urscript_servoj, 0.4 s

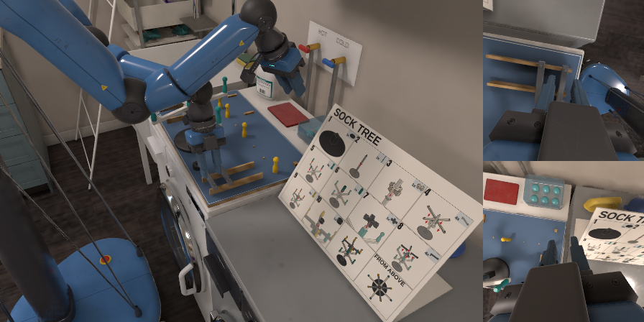R joints 11 27 99 8 -96 -27, 658 -299 1149, 50 4 -86, 29 -95 12, 26. L joints -48 34 50 11 -73 -44, 442 -250 927, 0 -26 -97, -100 1 0, 30. Torso joints 830. Base. Camera 174 -983 1570, 35 71 -62, 90 -44 0
servoj([0.1963, 0.4639, 1.7301, 0.1408, -1.6803, -0.4754]) # right
rq_move(185) # right
servoj([-0.8424, 0.5959, 0.8645, 0.1867, -1.2695, -0.7721]) # left
rq_move(174) # left
set_torso([0.830])
set_base([0.000, 0.000, 0.0000])

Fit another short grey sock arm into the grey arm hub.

servoj([0.1959, 0.4631, 1.7320, 0.1406, -1.6810, -0.4750]) # right
servoj([-0.8444, 0.6264, 0.7101, 0.1924, -1.1426, -0.7960]) # left
rq_move(255) # left
set_base([0.000, 0.000, 0.0002])
